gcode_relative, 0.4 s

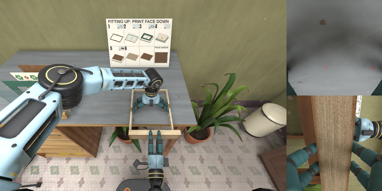R 332 -53 867, 100 -1 1, -1 1 100, 47, tips 19 -31 131, 19 32 131, -19 32 131, -19 -31 130. L 487 -38 863, 0 0 -100, 0 -100 0, 112, tips 19 91 116, 19 -87 119, -19 -87 119, -19 91 115. Base. Head 0 51. Camera 125 -2 1431, 62 0 -78, 0 -100 0

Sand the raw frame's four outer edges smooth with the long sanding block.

T1 G91 G1 X-0.2 Y29.3 Z0.0 A0.0 B0.0 C0.0 S32.4
T2 G91 G1 X0.3 Y1.6 Z-0.1
T2 M100 (thumb) -1.4 0.0 -0.1
